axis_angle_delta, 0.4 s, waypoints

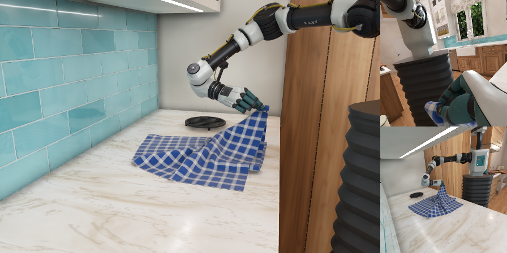R 122 -454 152, -71 46 -54, 32 88 34, 0, tips 14 40 124, 16 55 126, 7 45 65, -11 43 58, -22 41 53. Camera 825 321 376, -47 -84 -27, -87 49 0

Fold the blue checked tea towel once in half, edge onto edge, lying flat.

position: 4.0 4.6 6.5; rotation: -0.47 0.83 0.30 14.3; thumb: 0.2 0.6 -0.1; index: 0.1 -0.7 -0.2; middle: 0.0 0.0 0.0; ring: 0.1 0.0 -0.1; little: 0.1 0.0 -0.2
